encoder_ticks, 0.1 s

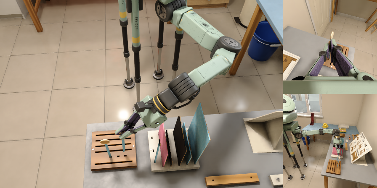R joints -18 89 70 83 72 61 22, 764 -409 204, 2 -80 -60, -100 -7 5, 3. Torso joints 555. Base. Camera 1125 -472 924, -55 19 -81, 35 94 -1
1847,3060,2839,2989,2865,2745,2302,3,555,0,0,2048

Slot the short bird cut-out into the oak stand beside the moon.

1918,3044,2812,2866,2801,2831,2467,0,555,0,0,2048
